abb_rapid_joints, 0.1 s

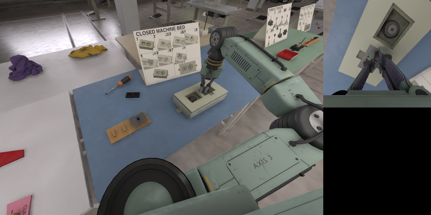R joints 88 102 -81 93 102 -98 46, 631 -343 78, 0 0 -100, 63 78 0, 8. Torso joints 618. Base. Head -13 51. Camera 230 -18 492, 62 -15 -77, -23 -97 0
MoveAbsJ [87.9,101.7,-81.0,92.7,102.3,-98.2,45.6], vmax, fine, tool0;
g_MoveTo 7.7;
Set_torso [617.7];
Set_base [0.0,0.0,0.0];
Set_head [-13.5,50.7];

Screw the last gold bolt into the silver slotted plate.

MoveAbsJ [88.5,103.6,-82.8,92.7,104.0,-96.3,72.6], vmax, fine, tool0;
g_MoveTo 0.0;
Set_torso [616.7];
Set_base [0.1,0.2,0.0];
Set_head [-13.4,50.7];
